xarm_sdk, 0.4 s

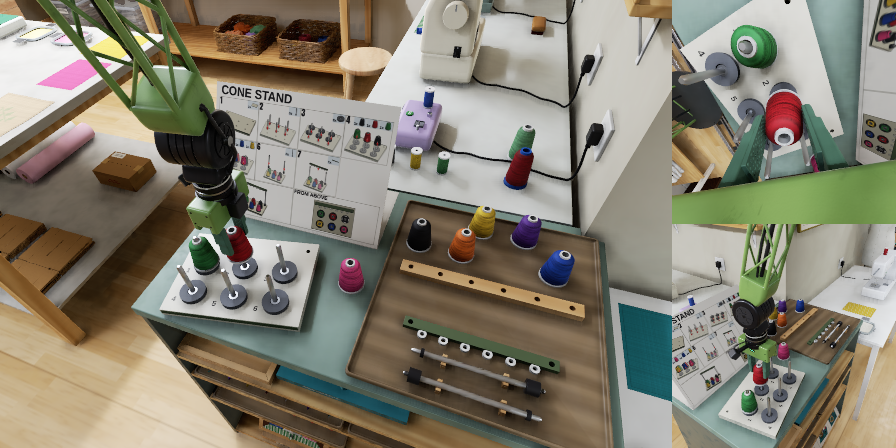R 786 164 108, 0 0 -100, 100 10 0, 45. Camera 435 -260 683, 60 34 -73, 44 -90 -6
arm.set_servo_cartesian([785.8, 163.7, 107.7, 179.9, -0.2, 95.6])
arm.set_gripper_position(365)

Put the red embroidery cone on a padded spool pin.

arm.set_servo_cartesian([785.3, 163.1, 95.7, 179.8, -0.2, 95.6])
arm.set_gripper_position(286)
